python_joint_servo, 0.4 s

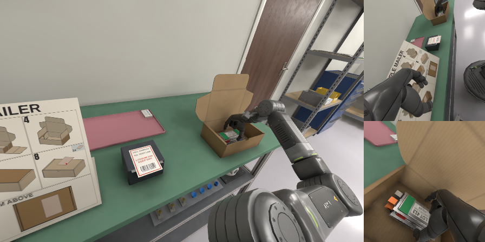R joints 126 131 -90 90 81 -74 -13, 169 -737 43, 0 0 -100, 86 -50 0, 51, tips 15 3 123, 15 96 126, 7 43 72, -10 41 63, -21 39 57. L joints 116 34 -66 97 112 -93 -3, 429 77 264, -5 17 -98, -25 95 17, 41, tips 15 -19 124, 24 -75 125, 7 -75 125, -10 -40 66, -21 -39 59. Torso joints 180. Base. Head -58 28. Camera 125 -80 461, 38 -75 -55, -84 -52 14
right.servo_j([2.191, 2.287, -1.563, 1.575, 1.412, -1.285, -0.233])
right.gripper.move(0.051)
right.move_thumb(0.015, 0.003, 0.123)
right.move_index(0.015, 0.096, 0.126)
right.move_middle(0.007, 0.043, 0.072)
right.move_ring(-0.010, 0.041, 0.063)
right.move_little(-0.021, 0.039, 0.057)
left.servo_j([2.024, 0.589, -1.157, 1.690, 1.955, -1.618, -0.057])
left.gripper.move(0.041)
left.move_thumb(0.015, -0.019, 0.124)
left.move_index(0.024, -0.075, 0.125)
left.move_middle(0.007, -0.075, 0.125)
left.move_ring(-0.010, -0.040, 0.066)
left.move_little(-0.021, -0.039, 0.059)
torso.move(0.180)
base.move(0.000, 0.000, 0.000)
head.move(-1.020, 0.496)

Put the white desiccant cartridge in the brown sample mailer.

right.servo_j([2.180, 2.280, -1.540, 1.576, 1.418, -1.302, -0.228])
right.gripper.move(0.049)
right.move_thumb(0.015, 0.003, 0.124)
right.move_index(0.015, 0.091, 0.126)
right.move_middle(0.007, 0.044, 0.074)
right.move_ring(-0.010, 0.040, 0.065)
right.move_little(-0.021, 0.039, 0.059)
left.servo_j([2.024, 0.588, -1.158, 1.690, 1.955, -1.618, -0.057])
left.move_thumb(0.015, -0.018, 0.124)
